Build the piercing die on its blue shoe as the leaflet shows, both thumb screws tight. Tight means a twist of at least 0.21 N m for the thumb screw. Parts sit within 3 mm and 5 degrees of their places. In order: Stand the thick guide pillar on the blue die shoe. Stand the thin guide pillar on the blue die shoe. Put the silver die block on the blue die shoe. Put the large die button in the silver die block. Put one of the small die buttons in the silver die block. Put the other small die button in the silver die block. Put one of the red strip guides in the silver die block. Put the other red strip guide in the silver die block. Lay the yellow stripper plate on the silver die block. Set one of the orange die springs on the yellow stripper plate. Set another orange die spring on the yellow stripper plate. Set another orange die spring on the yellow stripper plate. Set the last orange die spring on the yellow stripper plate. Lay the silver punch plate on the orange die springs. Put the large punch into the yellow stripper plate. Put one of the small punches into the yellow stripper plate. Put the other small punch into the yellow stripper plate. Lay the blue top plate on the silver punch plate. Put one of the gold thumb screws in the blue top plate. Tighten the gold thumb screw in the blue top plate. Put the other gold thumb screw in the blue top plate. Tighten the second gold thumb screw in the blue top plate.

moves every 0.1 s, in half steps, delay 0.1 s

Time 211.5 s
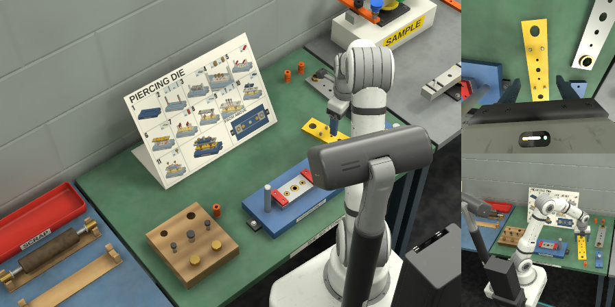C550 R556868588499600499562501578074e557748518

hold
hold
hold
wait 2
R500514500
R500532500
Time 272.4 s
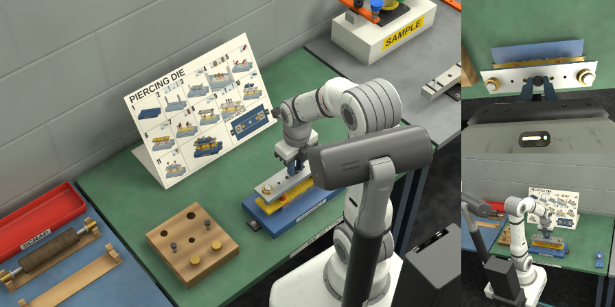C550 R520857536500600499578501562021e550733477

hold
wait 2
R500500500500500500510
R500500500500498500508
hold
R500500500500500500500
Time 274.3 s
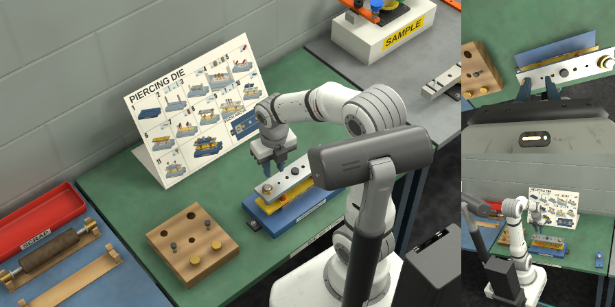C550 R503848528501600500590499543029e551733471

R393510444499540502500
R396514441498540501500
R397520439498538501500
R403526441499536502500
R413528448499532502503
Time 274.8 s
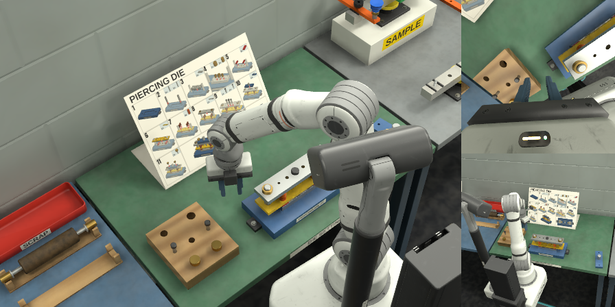C550 R473852511501600500600499505032e536735476

R429528457499528502500
R452528472499518502500
R471524483499510502500
R488516492499506502500
R495510496
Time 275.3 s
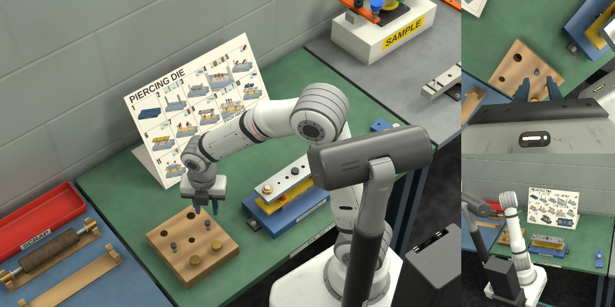C550 R462858504501600500599499489035e526738478

hold
hold
hold
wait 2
R500510500
R500524500
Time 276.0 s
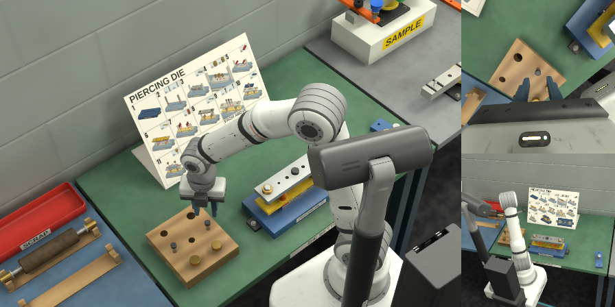C550 R462859504500600500599500489035e526738478

R500540500
R500546500
R500542500
R500530500
R500518500
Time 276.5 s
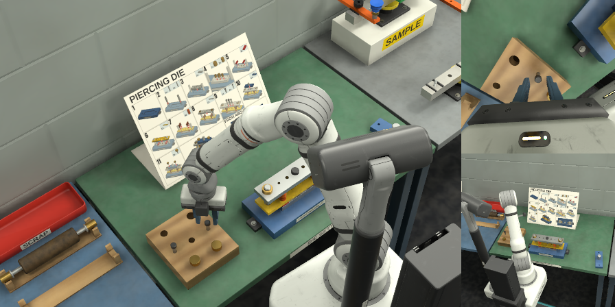C550 R462869504501600500599499489035e519741481

R500508500500500500474
hold
hold
R502500501
hold
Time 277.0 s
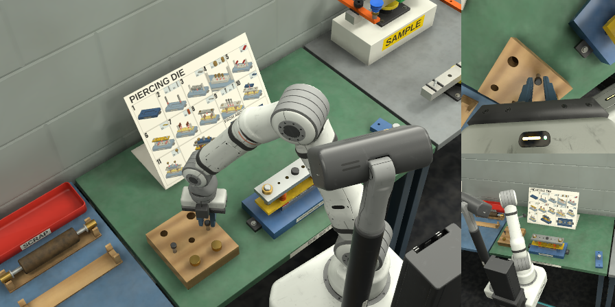C550 R462871504501600500599499489015e518742481

hold
R500500500
R500500500500500500494
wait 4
R500484500
R500466500
R504440501
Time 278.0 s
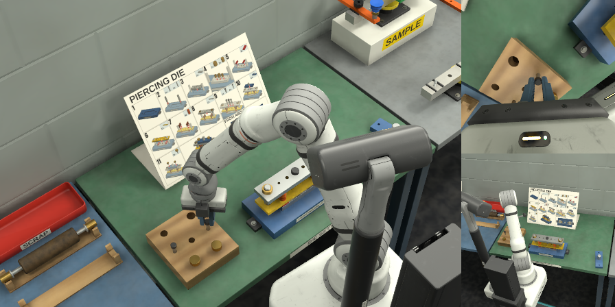C550 R462868504501600500599499489014e520740481

R510420507500502500500
R534410520500510500500
R561414534500516500500
R581424544500520500500
R591434551501524498500
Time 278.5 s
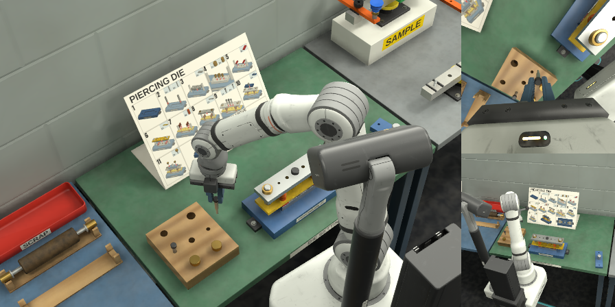C550 R473846511500600499598500479014e540734474

R597442555501526498500
R599450555501526498500
R600454556501526498500
R602458558501526498500
R606466559501528498500
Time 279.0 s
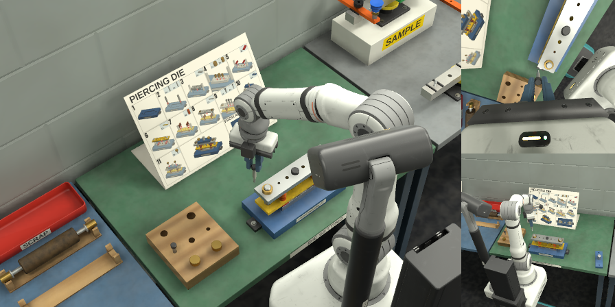C550 R496834524499600499591500459014e554733467

R606474559501528498500
R604490559501526498500
R596510557501524496500
R573532542501518496500
R545546525501512498500
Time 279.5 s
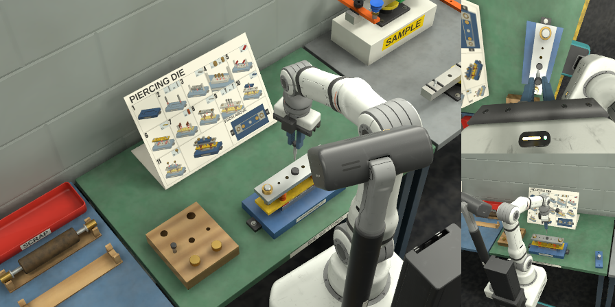C550 R522831539500600499579500439014e557733462

R521540512
R509528507
R502518501
R500512500
hold
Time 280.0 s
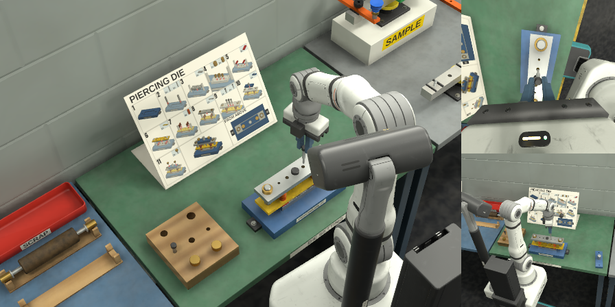C550 R526839541500600499577500436014e555733467

hold
hold
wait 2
R500510500
R499522498
R499528498
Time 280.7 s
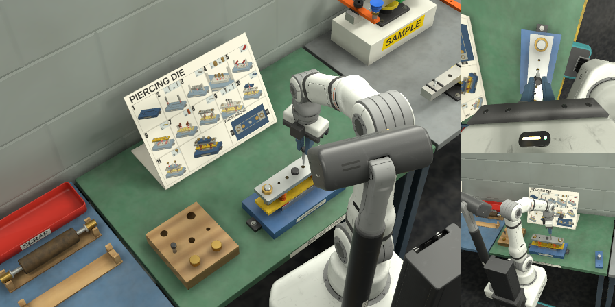C550 R526841541500600499577500436014e555733468

R501528498
R500542500
R499556502
R500554500
R500542500
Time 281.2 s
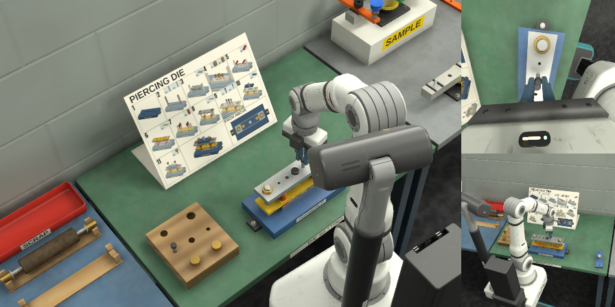C550 R526852541500600499577499436014e552733474

R501526498
R500512500
hold
R500500500
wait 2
R500500500500502500510
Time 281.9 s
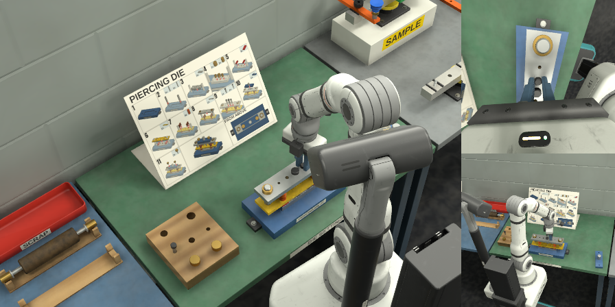C550 R526857541500600499577499436014e551734479

R500500500500502500508
R500500500500500500500
hold
hold
hold
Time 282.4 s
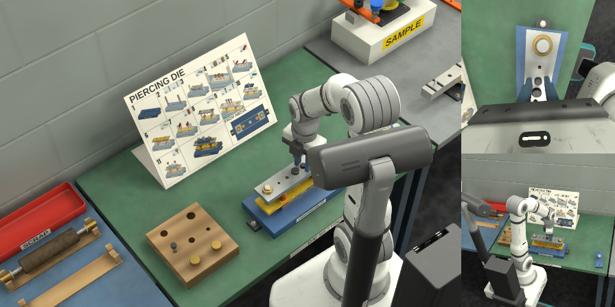C550 R526857541500600499577499436023e551734479

hold
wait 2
R501484498
R495466496
R474454482500498500500
R447452468500496500503
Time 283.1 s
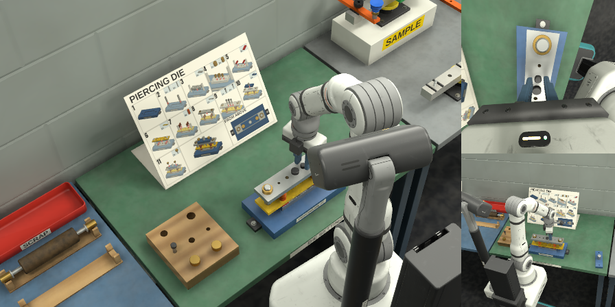C550 R525854541500600499577499436022e552733477

R421464450500494500500
R403480439500494500504
R394494434499494502500
R390504433499494502500
R392510434499492502500
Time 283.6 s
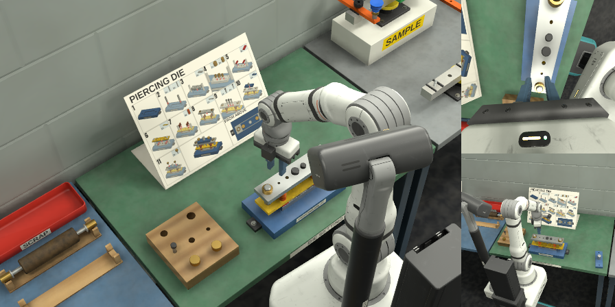C550 R505846528501600500580500439026e552733470

R392512434498492501503
R392514434498494501500
R391518431498494501500
R391520431499492502500
R392520434499492502503
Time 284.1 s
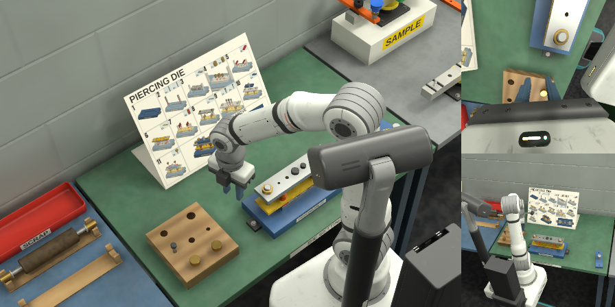C550 R477849510501600500583499445029e541734474

R392520434499494502500
R394522434498494501500
R405524439498494501500
R419524450499494502500
R442520464499496502500
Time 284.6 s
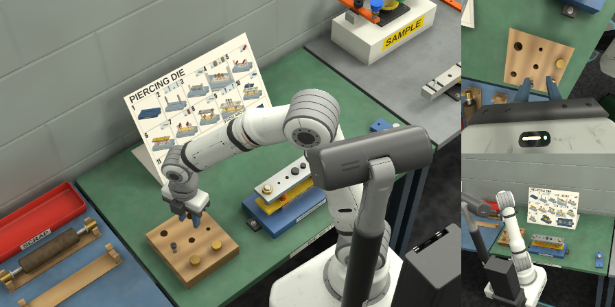C550 R450855493501600500587499450032e521739475

R461516476
R481512488
R491508495
R496504499
hold
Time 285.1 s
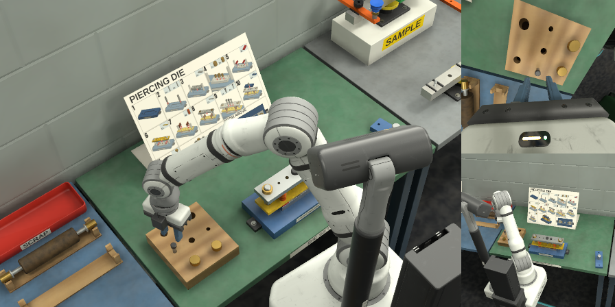C550 R441859487501600500587499451032e512743474

hold
hold
hold
R500512500500498500500
R501524498
R501540498
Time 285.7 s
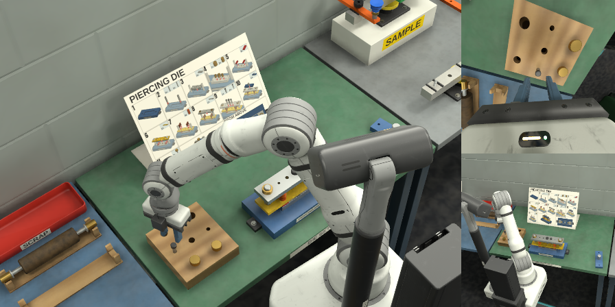C550 R440860487501600500588499452032e512743474

R500546500
R500542500
R500530500
R502518501
R500510500500500500476
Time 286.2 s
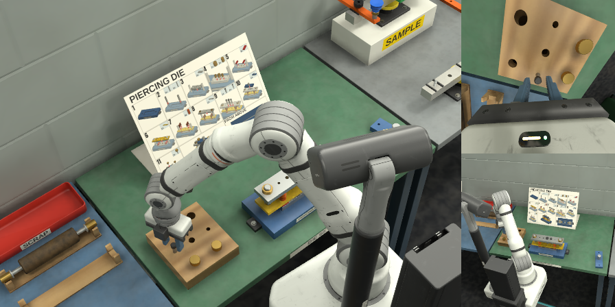C550 R441870487501600500588499452032e506746475

hold
hold
hold
hold
hold
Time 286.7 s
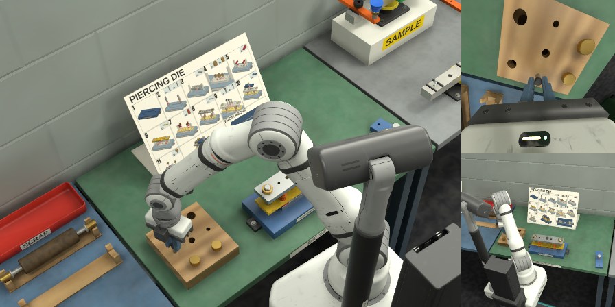C550 R440871487501600500588499452015e505747475

hold
R500500500500500500494
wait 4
R500484500
R502466501
R502448501
R507442504500502500500
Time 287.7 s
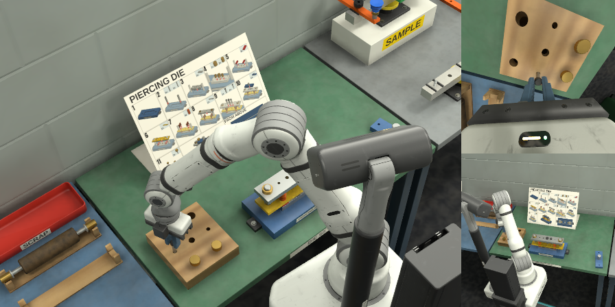C550 R441866487501600500588499452014e507746475

R525444515
R550448529500504500500
R573448544500506500500
R589446553500506500500
R596446557501506498500
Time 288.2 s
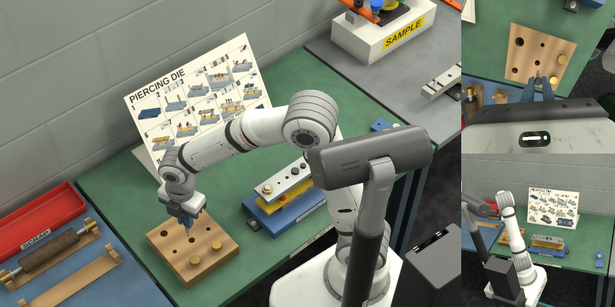C550 R452852494500600499586500449014e522739474

R599446560501508498500
R601450560501508498500
R601452560501508498500
R601454560502508499500
R601456562502508499500
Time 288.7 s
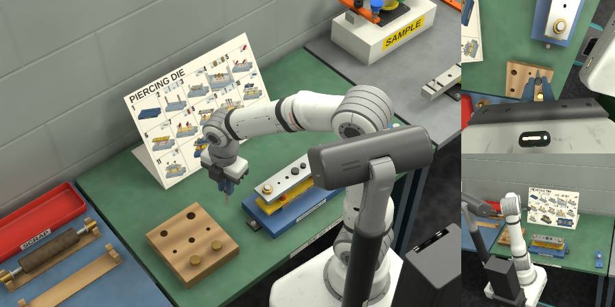C550 R481837511499600499582500443014e550733469

R605460563501508498500
R607468564501508498500
R605484563501508496500
R599500560501506496500
R578522547501506498500
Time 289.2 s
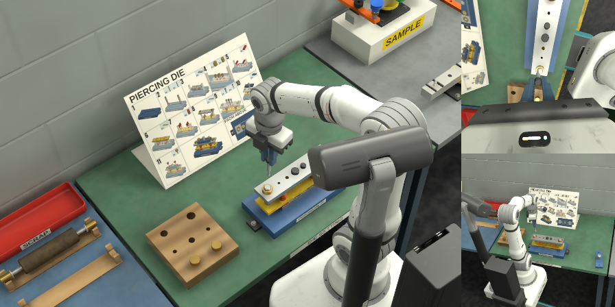C550 R505831526500600499578500438014e559733462

R551538531
R527538516
R510528509
R503518503
R500512500
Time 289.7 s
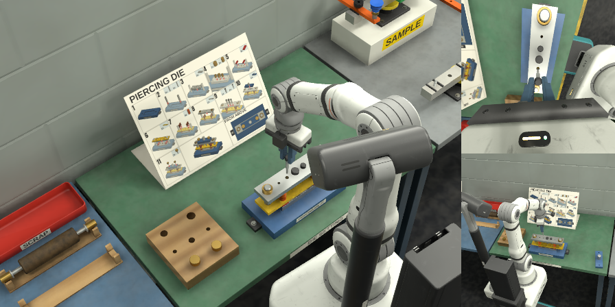C550 R515839532500600499577500436014e557733464

hold
hold
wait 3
R500510500
R500522500
R500526500
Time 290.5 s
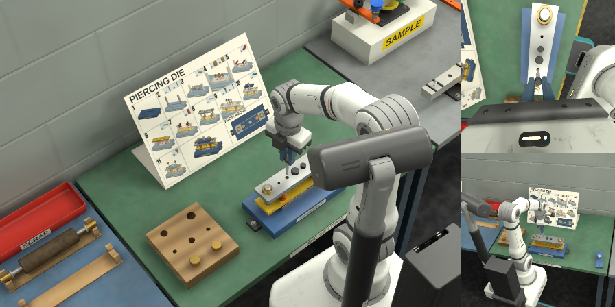C550 R515840532500600500577500436014e556733465

R501528498
R501542498
R500556500
R499554502
R500542500
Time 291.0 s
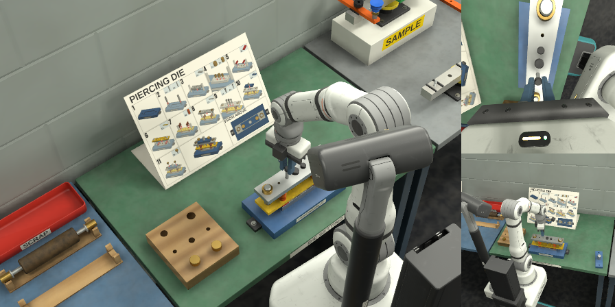C550 R515851532500600500577500436014e553733471

R501526498
R501514498
hold
hold
hold
